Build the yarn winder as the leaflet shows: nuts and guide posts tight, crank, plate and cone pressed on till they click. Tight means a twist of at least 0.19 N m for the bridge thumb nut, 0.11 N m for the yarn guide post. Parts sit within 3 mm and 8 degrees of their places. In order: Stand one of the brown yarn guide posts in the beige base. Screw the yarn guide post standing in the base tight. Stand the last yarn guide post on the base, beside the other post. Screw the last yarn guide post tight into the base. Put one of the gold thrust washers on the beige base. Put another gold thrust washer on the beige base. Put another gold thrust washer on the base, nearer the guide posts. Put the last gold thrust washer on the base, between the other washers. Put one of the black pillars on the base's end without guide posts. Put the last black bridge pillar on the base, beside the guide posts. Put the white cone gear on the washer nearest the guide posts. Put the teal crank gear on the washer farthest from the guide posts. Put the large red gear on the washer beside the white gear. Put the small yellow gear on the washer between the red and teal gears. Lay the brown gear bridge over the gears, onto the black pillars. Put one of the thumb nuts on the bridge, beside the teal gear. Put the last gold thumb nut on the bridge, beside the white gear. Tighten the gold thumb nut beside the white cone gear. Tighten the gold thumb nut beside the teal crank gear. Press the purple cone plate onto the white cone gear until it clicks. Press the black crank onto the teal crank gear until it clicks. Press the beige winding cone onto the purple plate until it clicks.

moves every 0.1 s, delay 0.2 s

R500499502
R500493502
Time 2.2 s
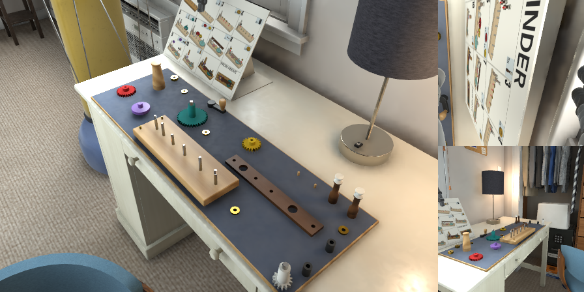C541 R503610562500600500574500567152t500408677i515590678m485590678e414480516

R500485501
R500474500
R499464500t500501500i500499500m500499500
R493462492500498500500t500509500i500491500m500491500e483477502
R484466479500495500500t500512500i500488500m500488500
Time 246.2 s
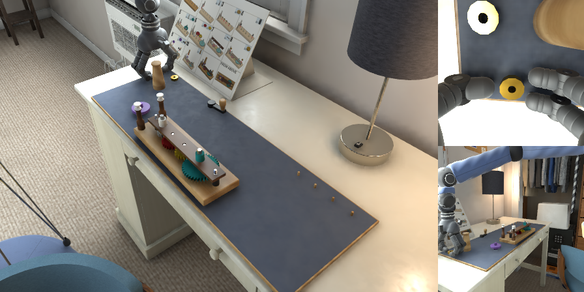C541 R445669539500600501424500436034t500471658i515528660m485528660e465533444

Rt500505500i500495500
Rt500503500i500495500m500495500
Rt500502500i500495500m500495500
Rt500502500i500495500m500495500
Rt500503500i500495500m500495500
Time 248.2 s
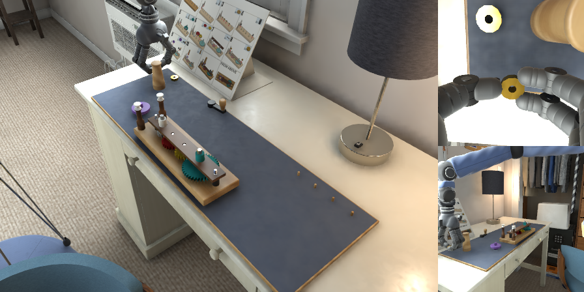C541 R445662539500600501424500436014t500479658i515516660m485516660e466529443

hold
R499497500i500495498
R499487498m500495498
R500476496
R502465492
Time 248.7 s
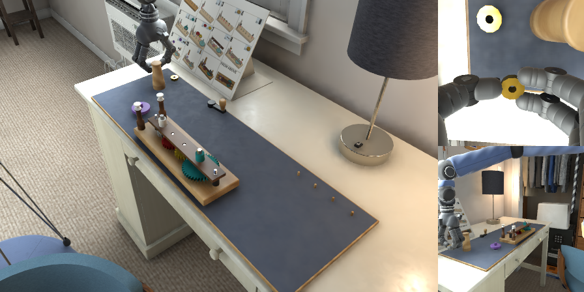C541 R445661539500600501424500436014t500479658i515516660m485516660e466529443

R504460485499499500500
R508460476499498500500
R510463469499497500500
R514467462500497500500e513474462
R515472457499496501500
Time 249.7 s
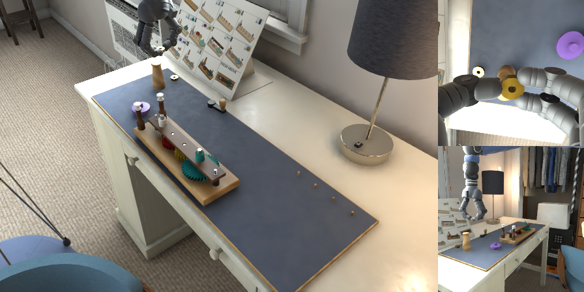C541 R457631507500600501430501429014t500479658i515516660m485516660e476505410

R518493451499494500500e507493452
R518496451499494501500e506496451
R518496451499495501500e504496452
R518496451499495500500
R517497451499494500500
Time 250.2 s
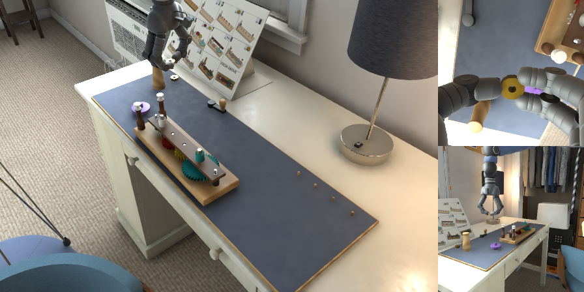C541 R468627478500600501438500421014t500479658i515516660m485516660e481499378

R517498451499494500500
R517498452500494500500e497500451
R517497452500495500500e495500450
R517497452499495500500e494502452
R517498450499495500500e492503452
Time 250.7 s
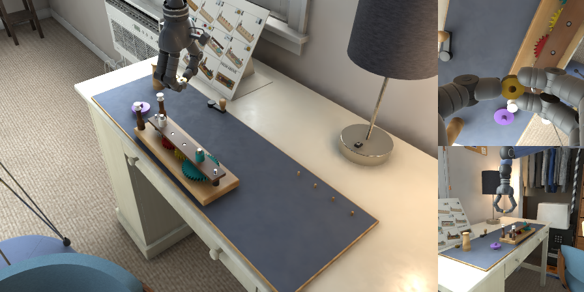C541 R477627454499600501447501415014t500479658i515516660m485516660e481499356

R518499451499495499500e490503452
R518501451499495499500e489505452
R517502452499495500500e489509454
R517505452499495500500e488510456
R516510452499496500500e487510458
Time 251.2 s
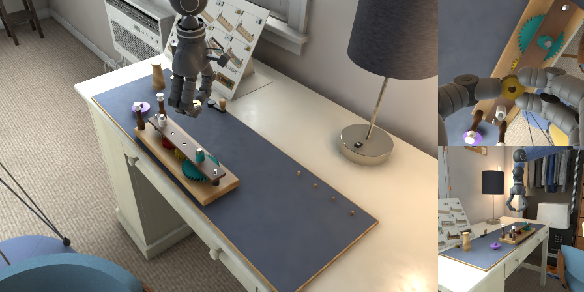C541 R488627427500600501455501411014t500479658i515516660m485516660e475500329

R515517455499497500500
R514523461499497499500
R510529473
R505531484e500524487
R501526493500500500500e502529491
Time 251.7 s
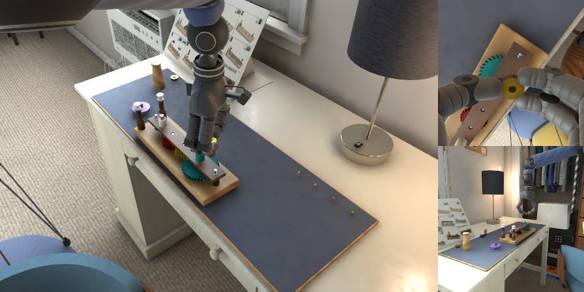C541 R496636403499600500461500408014t500479658i515516660m485516660e469507309

R500519497
R499509500
hold
hold
hold
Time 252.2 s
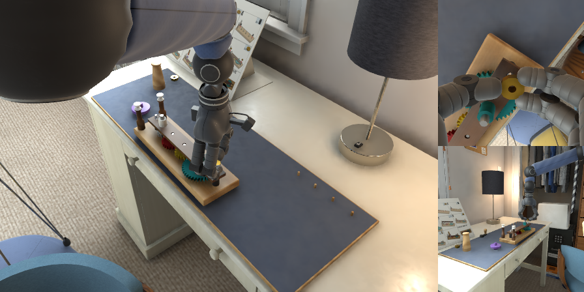C541 R498648400499600500461500408014t500479658i515516660m485516660e470517305

R500501501
R501504501
R500506501
R499505501
R498506500
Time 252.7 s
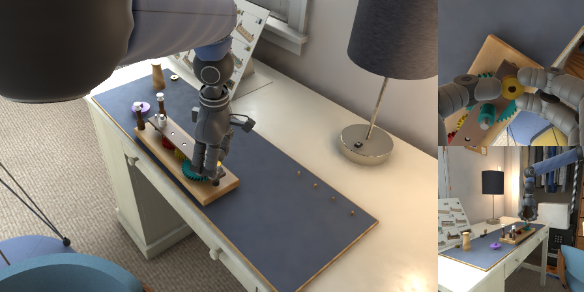C541 R498649400499600500461500408014t500479658i515516660m485516660e470517306

R498507500
hold
R499500500
hold
hold
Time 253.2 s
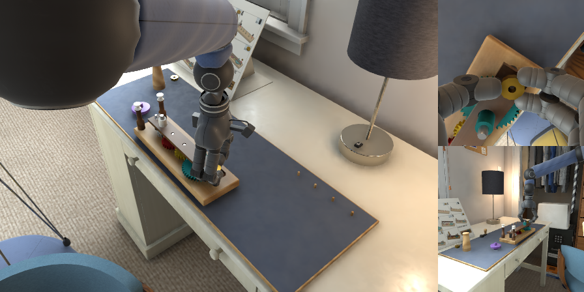C541 R498652400499600500461500408014t500479658i515516660m485515659e471519306

Rt500503499i500498499m500498499
Rt500500501i500499500m500499500
Rt500498500i500501500m500501500
Rt500497500i500503500m500503500
R499500501t500496500i500504500m500504500
Rt500496500i500507500m500507500
Rt500498500
Rt500501500
Rt500501500
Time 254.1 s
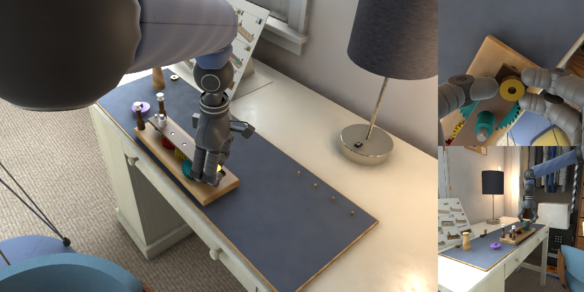C541 R498653400499600500461500408025t500474659i515521660m485521660e471519306

hold
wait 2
R499489501
R498480504t500496500i500504500m500504500
R494476515500498500500
R490477527500495500500m500504500e507487520
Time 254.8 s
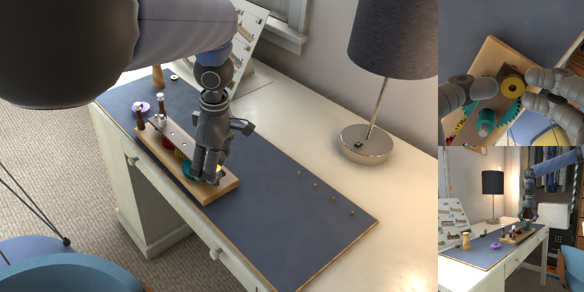C541 R498649401500600501461500408028t500474658i515524660m485524660e471518306

R488483541500493500500e513488535
R486493549499492500500e517492543
R485500552500491500500e517497548
R484502553500489500500
R484503551500488500500
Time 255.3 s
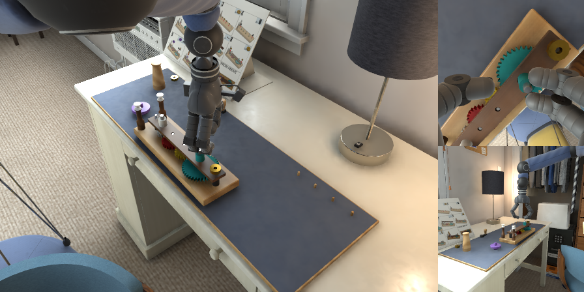C541 R493643419500600500472500404034t500471658i515528660m485528660e476512320

R484504551501488500500
R484504551501488500500e510503548
R483503552501487500500e508501550
R483504552501487500500e506502550
R484504551500487499500e504503551
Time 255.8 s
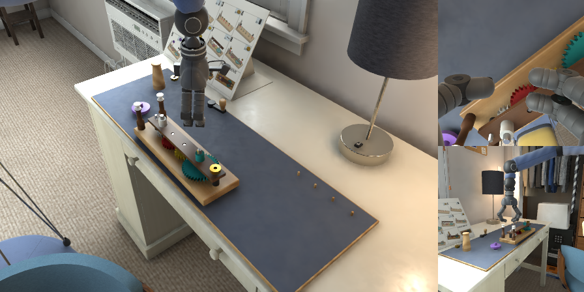C541 R485645447499600500494500400035t500471658i515528660m485528660e483512347

R484503551500487499500e502503551
R483503552501486500500e500504550
R483503552501486500500e498505549
R484504551501487500500e496506550
R484503552501487500500
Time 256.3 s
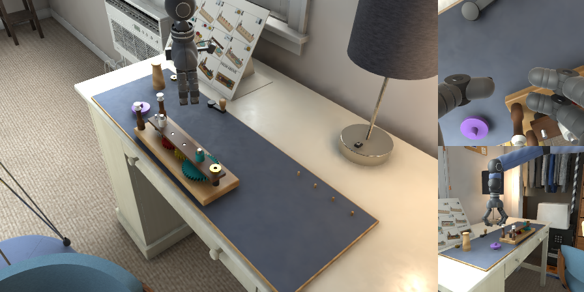C541 R476648478499600500522500402035t500471658i515528660m485528660e484512382

R485503552501488500500
R484504551500488499500
R484504552500488499500
R483504552501489500500
R484503551501491500500e484507547
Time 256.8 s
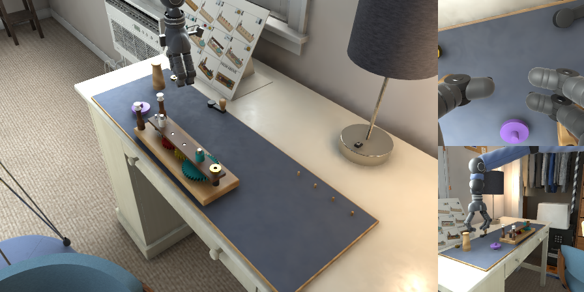C541 R468651506499600499544499410035t500471658i515528660m485528660e479515410

R485503547501492499500e482505546
R486504541501493499500
R490508529501495499500
R494510518
R497507508501499500500
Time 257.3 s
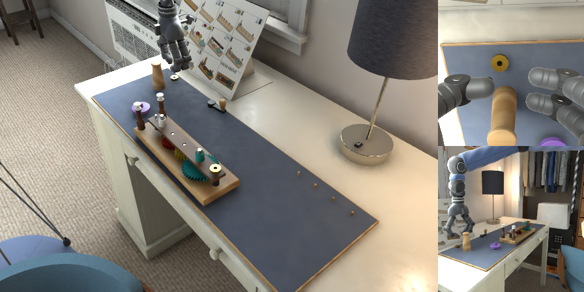C541 R461654529500600499556500417035t500471658i515528660m485528660e470518432

hold
hold
hold
R499509501
R499519501
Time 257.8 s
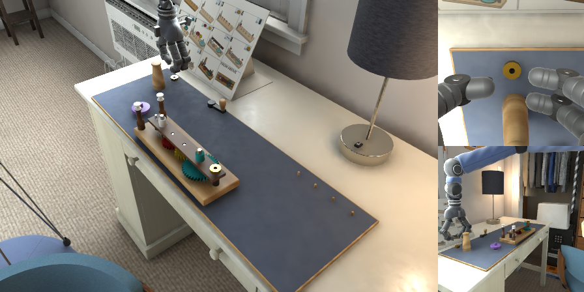C541 R461656531499600500557501418035t500471658i515528660m485528660e470520434

R499523500
R499521500
R499516500
R498510500
R499505500
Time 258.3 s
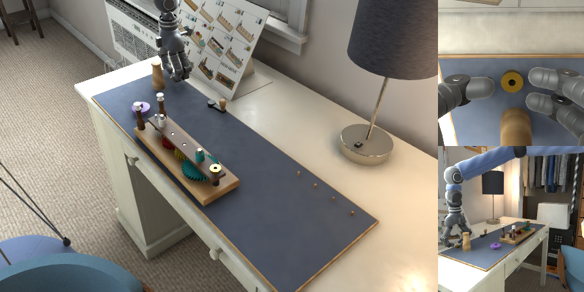C541 R461667531499600500557500418035t500471658i515528660m485528660e470527436

R499502501
R499500501
R499500500
Rt500506500i500496500m500496500
Rt500507500i500495500m500495500
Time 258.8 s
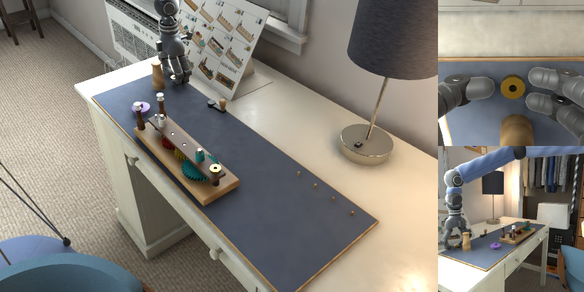C541 R461669531499600500557501418035t500471658i515528660m485528660e470529436

hold
Ri500495500m500495500
Ri500495500m500495500
Rt500502500i500495500
Rt500503500i500495500m500495500
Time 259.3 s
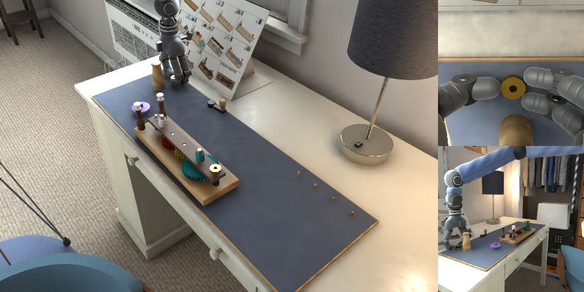C541 R461669531499600500557501418021t500478659i515521660m485521660e470529436

Rt500499500i500499500m500495500
Rt500499500m500501500
R499498500t500502498i500498499m500500499
R499497501t500505498i500497499m500499499
Rt500504498
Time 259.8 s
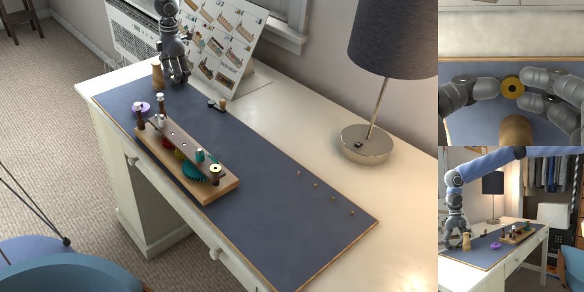C541 R461669531499600500557501418018t500478659i515518660m485519660e470529436

Rt500504499i500496499m500496499
R499498500
R499496500i500496498
R499493500t500504499i500496498
R499490500i500495498m500496499
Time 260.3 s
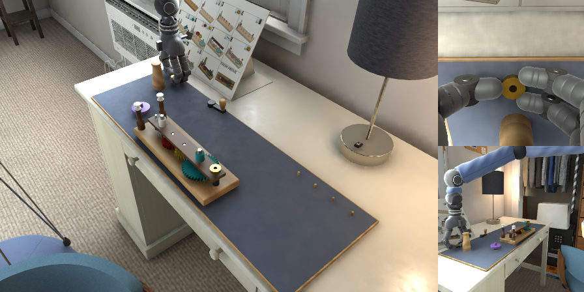C541 R461668531499600500557501418015t500480658i515517660m485517660e470528436

R499485501t500505498
R498483501
R498488500
Rm500496498
hold
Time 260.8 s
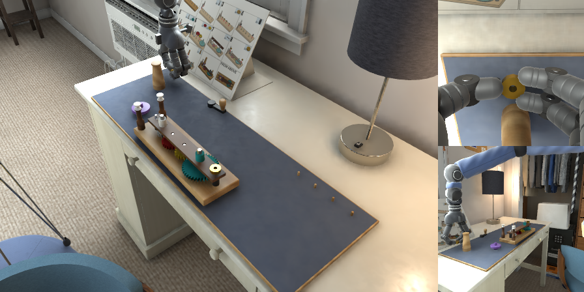C541 R461662531500600500557501418014t500480658i515517660m485517660e470525435

R499499501
R499497500
R499487499i500495498
R499476497
R498466491500503500500
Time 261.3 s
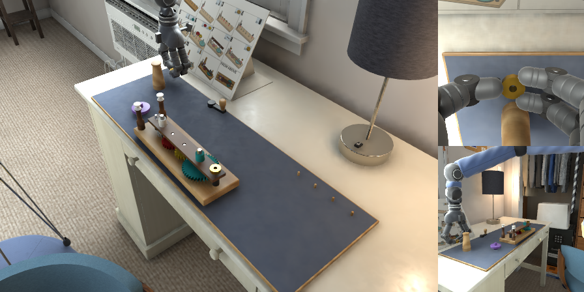C541 R461660531499600500557501418014t500480658i515517660m485517660e470523434

R498460484499507500500
R498460473499513500500e509477471
R497466462499520500500e513482462
R496474455500525500500e515489456
R496481451499527501500
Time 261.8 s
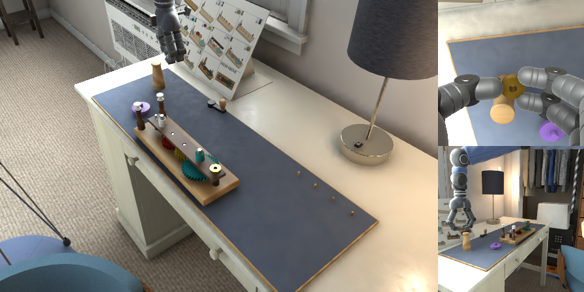C541 R460643522500600500544500410014t500480658i515517660m485517660e473513425

R497488449499529501500
R498493447499531501500
R496497446499532501500
R495499445499531500500e510506450
R495499446499530500500e507501451
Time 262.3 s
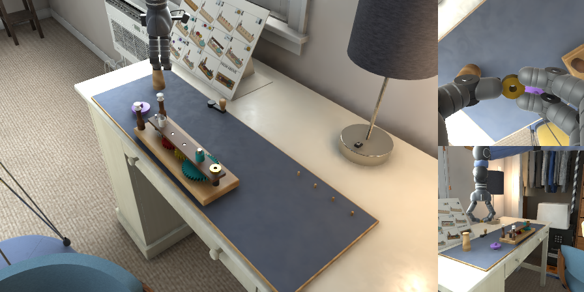C541 R459635491500600501487501401014t500480658i515517660m485517660e482511393

R496499448499528501500e502489455
R496504448499526501500e500490456
R496509450499523501500e501502456
R497516460499517501500
R498522472499511500500
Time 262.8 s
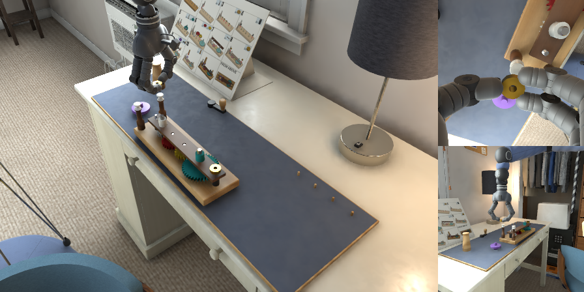C541 R457637465500600501443501418014t500480658i515517660m485517660e483507372

R498523485499505500500
R499517496
R499509500
hold
hold
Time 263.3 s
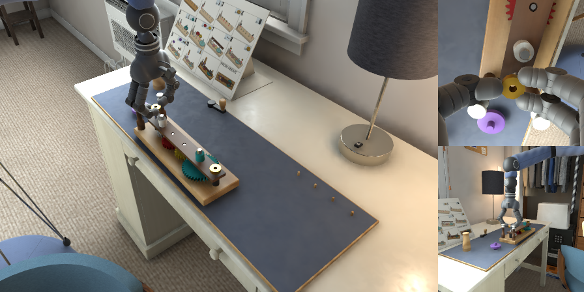C541 R457648455499600500432500426014t500480658i515517660m485517660e485516362

hold
hold
R498502499
R496504498
R497505498
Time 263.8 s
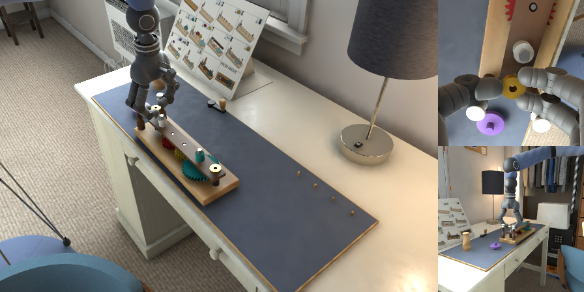C541 R457648455500600500432500426014t500480658i515517660m485517660e485516362

R498504499
R498506500
R498507501
R499504501
hold
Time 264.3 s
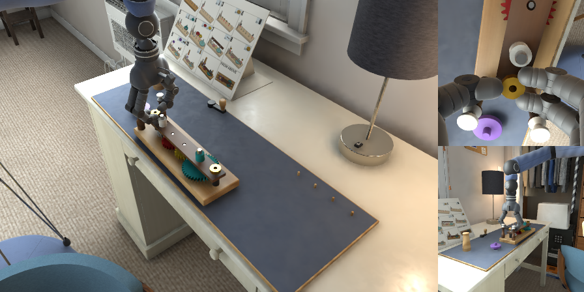C541 R456652454500600500432500426014t500480658i515516660m485517660e486519362

R498500500
hold
Rt500504499i500496499m500497499
Rt500501500i500499500m500499500
Rt500499500i500501500m500501500
Rt500498500i500502500m500502500
Rt500497500i500504500m500504500
Rt500496500i500505500m500505500
Rt500496500
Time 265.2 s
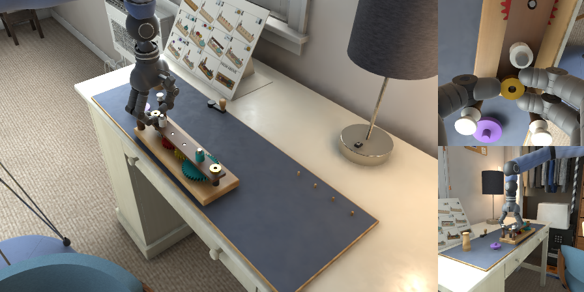C541 R456652454500600500432500426019t500477659i515518660m485518659e486519362

Rt500499500i500503500m500503500
Ri500502500
hold
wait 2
R499485500
R499471500e496480494
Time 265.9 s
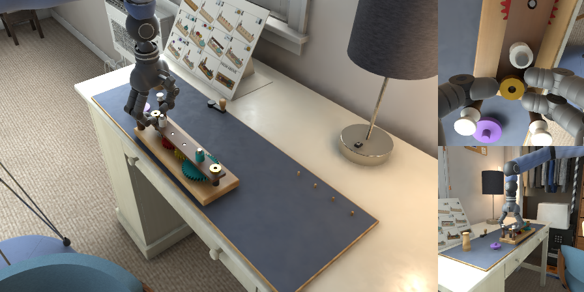C541 R456652454500600500433500426026t500475659i515523660m485523660e486519362

R499465500
R498467500
R499467500
R499469501
R499480501
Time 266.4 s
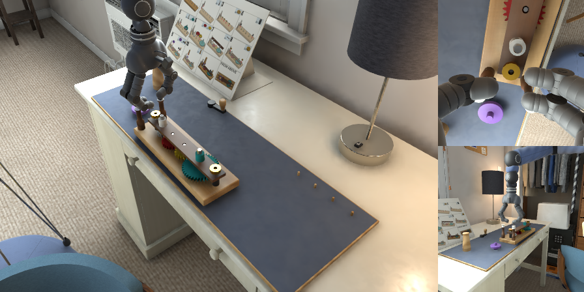C541 R456636454500600501433501426026t500475659i515523660m485523660e483508358

hold
hold
hold
Ri500500501m500501501
Rt500507505i500497506m500497506
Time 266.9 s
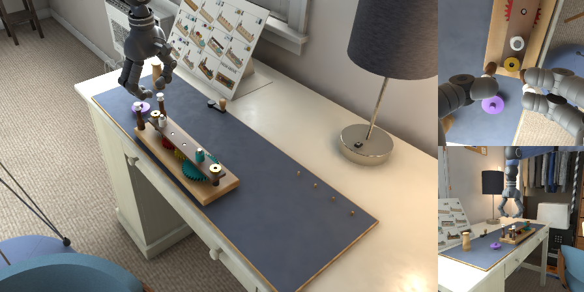C541 R456631454500600500433500426026t500475659i515523660m485523660e483505358

Rt500530511i500493519m500494519
Rt500551508i500496525m500490525
Rt500562494i500490520m500492521
Rt500545489m500490510
Rt500531484m500489501
